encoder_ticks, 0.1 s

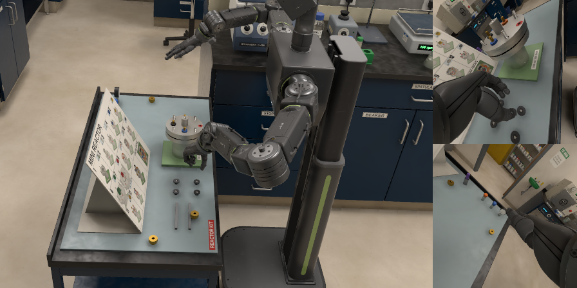R joints 92 99 -93 133 66 -60 39, 407 -370 208, 0 -1 -100, 100 1 0, 23, tips 46 87 62, 23 120 82, 4 125 91, -15 122 82, -33 103 72. L joints 78 69 -105 137 49 -46 40, 367 155 89, -9 0 -100, -74 67 6, 30, tips 13 -18 105, 20 -60 105, 5 -61 106, -8 -34 55, -18 -33 50. Torso joints 729. Base. Camera 452 1534 1146, -8 -82 -57, -100 4 8
3099,3177,991,3558,2804,1369,2494,23,46,87,62,23,120,82,4,125,91,-15,122,82,-33,103,72,2938,2831,851,3603,2606,1526,2503,30,13,-18,105,20,-60,105,5,-61,106,-8,-34,55,-18,-33,50,729,0,0,2048

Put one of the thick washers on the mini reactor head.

3099,3177,990,3557,2804,1369,2495,25,46,87,62,23,120,82,4,129,86,-15,122,82,-34,102,72,2889,2847,820,3578,2526,1621,2417,30,13,-18,105,20,-60,105,5,-61,106,-8,-34,55,-18,-32,50,729,0,0,2048
